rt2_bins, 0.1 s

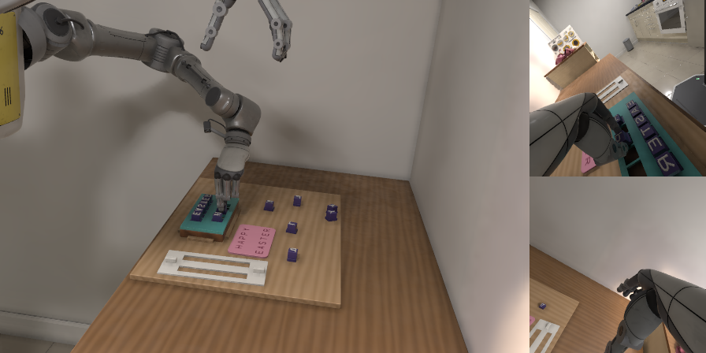R 630 6 1322, 0 0 -100, 100 0 0, 104, tips 9 -10 133, 25 112 135, 7 113 135, -11 113 131. L 504 337 901, 0 0 -100, -16 99 0, 6, tips 16 -34 134, 17 -65 136, 7 -48 68, -11 -47 60. Base. Camera 901 -885 1431, -22 92 -33, 96 27 9

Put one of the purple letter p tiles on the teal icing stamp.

0 128 128 128 128 128 128 0 128 128 128 128 128 128 128 128 128 128 128 128 128 128 127 128 128 128 255 128 128 128 128 128 128 128 128 128 128 128 128 128 128 128
